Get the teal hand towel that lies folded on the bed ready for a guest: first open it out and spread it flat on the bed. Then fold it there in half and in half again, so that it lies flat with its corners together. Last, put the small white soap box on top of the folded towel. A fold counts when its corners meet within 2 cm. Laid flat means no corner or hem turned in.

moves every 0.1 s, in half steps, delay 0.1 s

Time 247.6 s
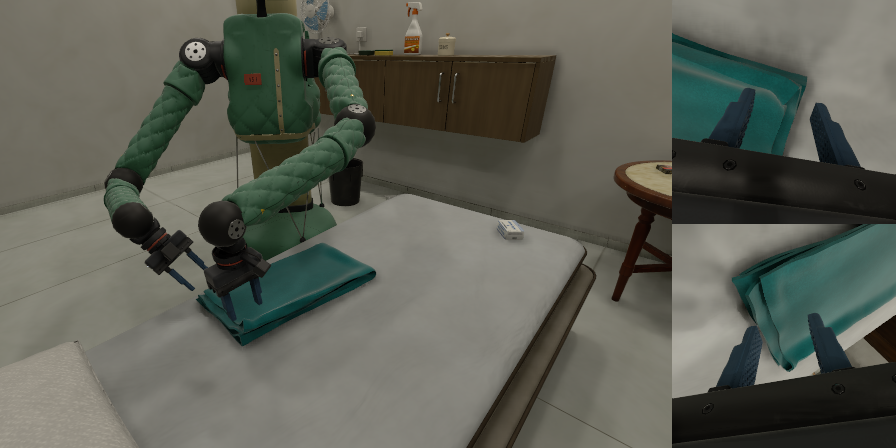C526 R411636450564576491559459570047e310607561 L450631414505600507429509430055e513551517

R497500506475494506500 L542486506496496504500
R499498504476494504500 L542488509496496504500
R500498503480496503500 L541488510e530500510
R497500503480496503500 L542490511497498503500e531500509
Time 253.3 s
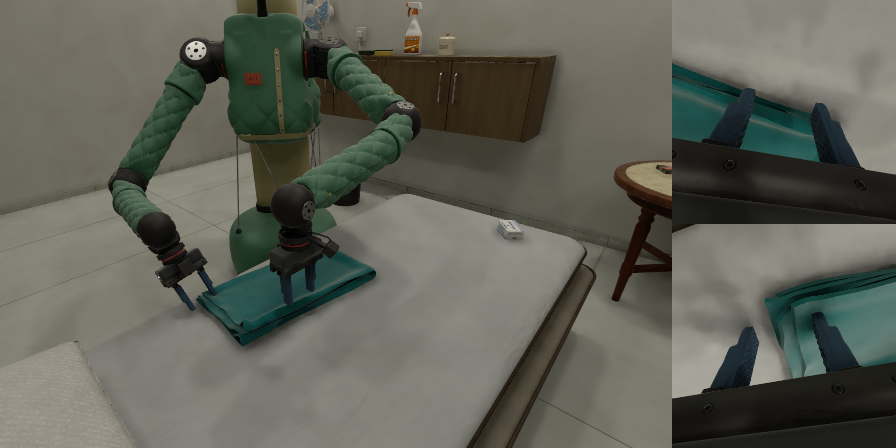C526 R412650446543589485566481573054e316607558 L478627420499600500434500425055e545551526

R493496496
R494496494
R493498496
R494498497
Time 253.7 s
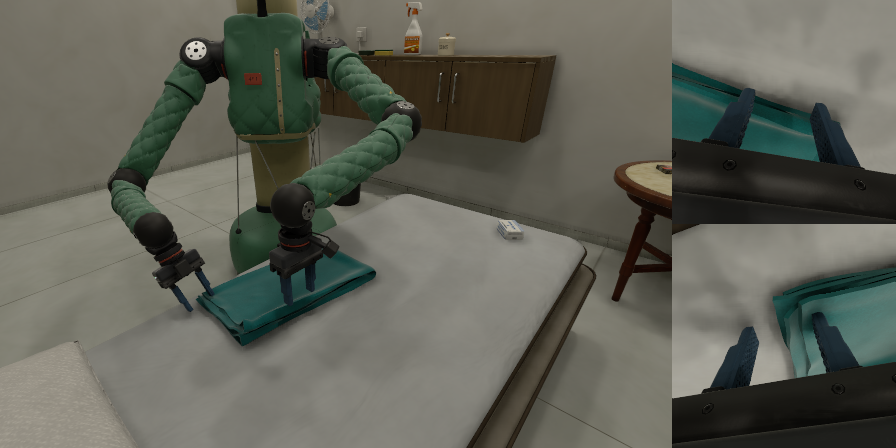C526 R410650445543589485565481573054e315607557 L478627420499600500434500425055e545551526

R496498499
R496498499
hold
R500498500
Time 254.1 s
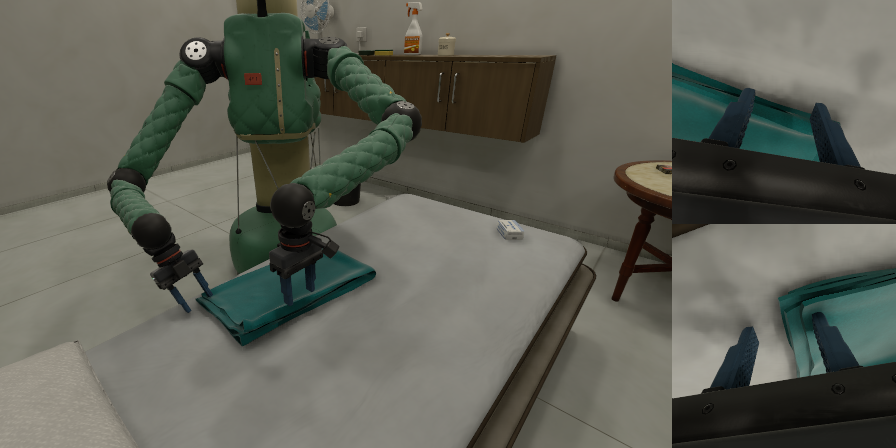C526 R409650444543589485565481573054e315606557 L478627420499600500434500425055e545551526

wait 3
R501498499
R500500500
hold
R500498500
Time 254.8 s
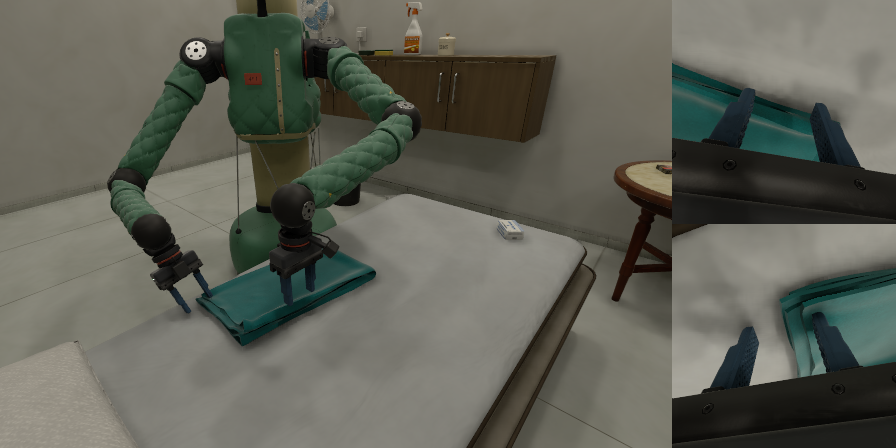C526 R409650444543589485565481573054e315606557 L478627420499600500434500425055e545551526

R500498497
R497498497
R497498497
R497496497
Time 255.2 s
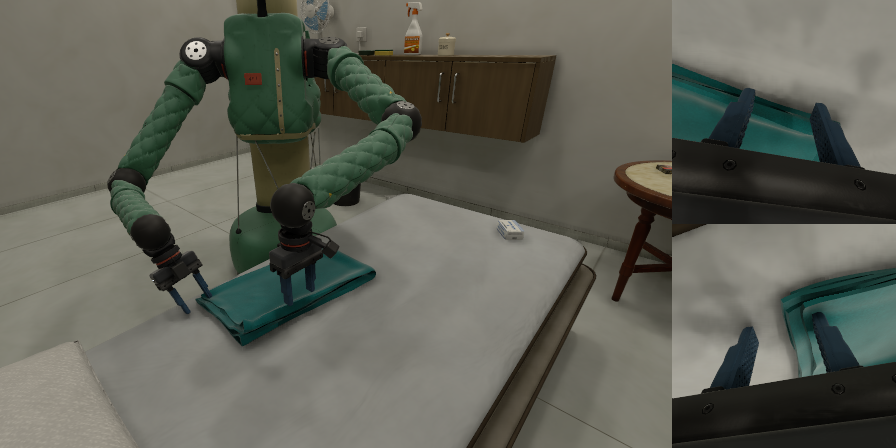C526 R409650444543589485565481573054e315606557 L478627420499600500434500425055e545551526

R497496497
R499498496
hold
hold
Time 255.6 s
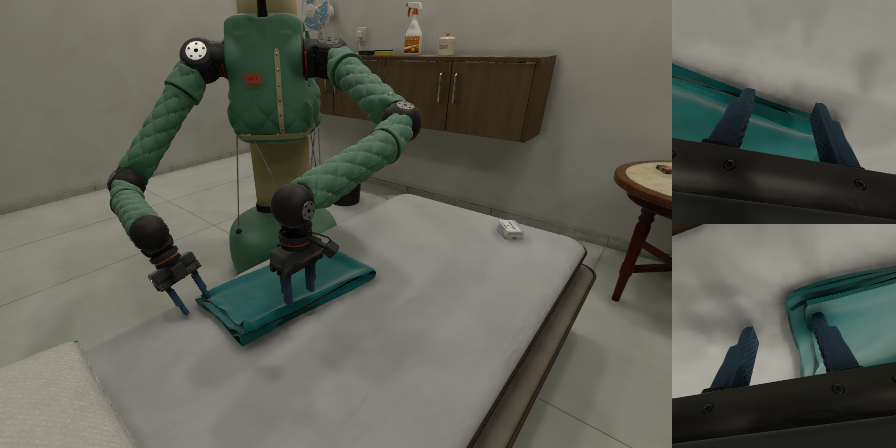C526 R409650443543589485565481573054e315606557 L478627420499600500434500425055e545551526

hold
R500494500
R500490500
R500486500
R501484501
